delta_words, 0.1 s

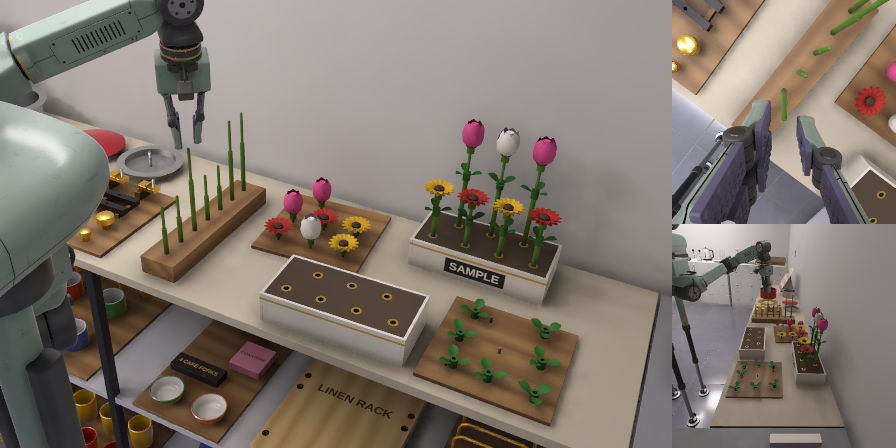R -230 562 1116, -3 99 14, 97 0 23, 20. Base. Camera 799, 2 55 83, 100 -4 0

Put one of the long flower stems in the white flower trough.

R down 6
